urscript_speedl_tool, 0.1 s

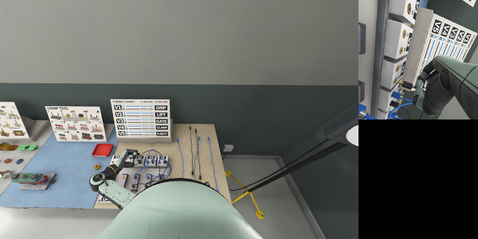R -254 780 351, 86 41 30, -33 0 94, 0, tips 21 46 129, 26 60 131, 9 54 76, -13 52 67. Base. Head 0 49. Camera 903, 0 75 66, 100 0 0

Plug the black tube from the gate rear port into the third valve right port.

speedl(in_tool([0.014, 0.017, 0.038, 0.00, 0.00, 0.00]), a=5)
rq_move(255)
set_thumb([0.000, 0.000, 0.000])
set_index([0.000, 0.000, 0.000])
set_middle([0.000, 0.000, 0.000])
set_ring([0.000, 0.000, 0.000])
set_base([0.000, 0.000, 0.00])
set_head([0.00, 0.00])
